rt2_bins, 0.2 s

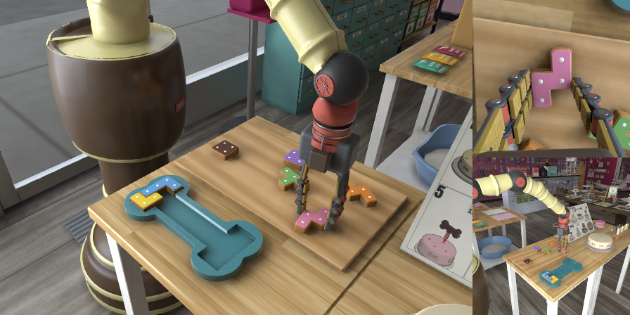R 682 -376 37, 0 0 -100, -97 23 0, 50. Camera 713 -966 569, -26 77 -58, 94 33 1

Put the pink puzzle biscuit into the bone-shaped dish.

0 129 128 133 128 128 128 170
